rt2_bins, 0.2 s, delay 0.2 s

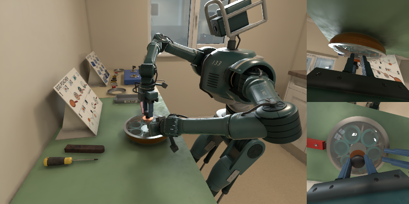R 434 48 117, -1 0 -100, -42 91 0, 37. L 413 144 82, 18 -83 -53, 98 21 0, 22. Base. Camera 522 859 514, -13 -91 -38, -99 14 0

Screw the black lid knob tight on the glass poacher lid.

0 128 128 128 127 128 39 255 128 128 128 128 128 128 204 128 128 128
